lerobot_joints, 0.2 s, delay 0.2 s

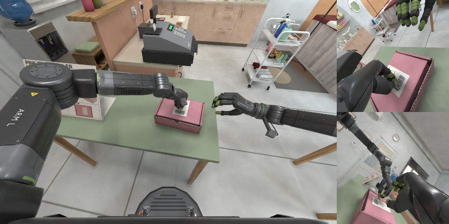R joints 91 67 -124 93 29 57 44, 444 -214 182, 25 78 -57, 18 54 82, 30, tips 15 25 125, 21 69 126, 4 69 125, -13 70 122, -28 72 110. L joints 92 16 -107 88 68 -41 38, 512 -59 113, 0 0 -100, -69 73 0, 0, tips 13 -47 122, 19 -53 126, 4 -52 124, -13 -55 122, -28 -57 111. Torso joints 318. Base. Head 0 49. Camera 83 -2 604, 63 0 -77, 0 -100 0
{"right_j1.pos": 90.5, "right_j2.pos": 67.1, "right_j3.pos": -124.5, "right_j4.pos": 92.9, "right_j5.pos": 28.7, "right_j6.pos": 56.6, "right_j7.pos": 44.3, "right_grip.pos": 31, "right_thumb_x.pos": 15.1, "right_thumb_y.pos": 24.7, "right_thumb_z.pos": 124.6, "right_index_x.pos": 20.7, "right_index_y.pos": 69.5, "right_index_z.pos": 125.6, "right_middle_x.pos": 3.6, "right_middle_y.pos": 69.4, "right_middle_z.pos": 124.9, "right_ring_x.pos": -12.6, "right_ring_y.pos": 69.9, "right_ring_z.pos": 122.0, "right_little_x.pos": -27.7, "right_little_y.pos": 71.9, "right_little_z.pos": 109.7, "left_j1.pos": 91.7, "left_j2.pos": 16.4, "left_j3.pos": -106.7, "left_j4.pos": 87.9, "left_j5.pos": 68.4, "left_j6.pos": -41.2, "left_j7.pos": 37.6, "left_grip.pos": 0, "left_thumb_x.pos": 13.5, "left_thumb_y.pos": -46.6, "left_thumb_z.pos": 121.8, "left_index_x.pos": 19.5, "left_index_y.pos": -53.5, "left_index_z.pos": 126.1, "left_middle_x.pos": 3.8, "left_middle_y.pos": -51.7, "left_middle_z.pos": 124.5, "left_ring_x.pos": -12.9, "left_ring_y.pos": -54.9, "left_ring_z.pos": 122.3, "left_little_x.pos": -28.4, "left_little_y.pos": -56.8, "left_little_z.pos": 110.5, "t1.pos": 318.3, "forward.pos": 0.0, "left.pos": 0.0, "turn_left.pos": 0.0, "pan.pos": 0.1, "tilt.pos": 49.3}

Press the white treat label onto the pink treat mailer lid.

{"right_j1.pos": 94.0, "right_j2.pos": 72.0, "right_j3.pos": -125.4, "right_j4.pos": 95.4, "right_j5.pos": 25.0, "right_j6.pos": 57.4, "right_j7.pos": 48.2, "right_grip.pos": 62, "right_thumb_x.pos": 15.1, "right_thumb_y.pos": 9.7, "right_thumb_z.pos": 124.6, "right_index_x.pos": 20.7, "right_index_y.pos": 84.5, "right_index_z.pos": 125.6, "right_middle_x.pos": 3.6, "right_middle_y.pos": 84.4, "right_middle_z.pos": 125.9, "right_ring_x.pos": -12.6, "right_ring_y.pos": 85.1, "right_ring_z.pos": 122.0, "right_little_x.pos": -28.0, "right_little_y.pos": 86.7, "right_little_z.pos": 108.9, "left_j1.pos": 98.1, "left_j2.pos": 26.5, "left_j3.pos": -105.0, "left_j4.pos": 95.3, "left_j5.pos": 76.9, "left_j6.pos": -43.8, "left_j7.pos": 30.3, "left_grip.pos": 62, "left_thumb_x.pos": 14.7, "left_thumb_y.pos": -9.3, "left_thumb_z.pos": 124.2, "left_index_x.pos": 20.6, "left_index_y.pos": -83.7, "left_index_z.pos": 125.1, "left_middle_x.pos": 4.3, "left_middle_y.pos": -84.6, "left_middle_z.pos": 125.2, "left_ring_x.pos": -12.9, "left_ring_y.pos": -84.9, "left_ring_z.pos": 121.3, "left_little_x.pos": -27.9, "left_little_y.pos": -86.5, "left_little_z.pos": 109.0, "t1.pos": 318.9, "forward.pos": 0.1, "left.pos": 0.2, "turn_left.pos": 0.0, "pan.pos": 0.0, "tilt.pos": 49.3}
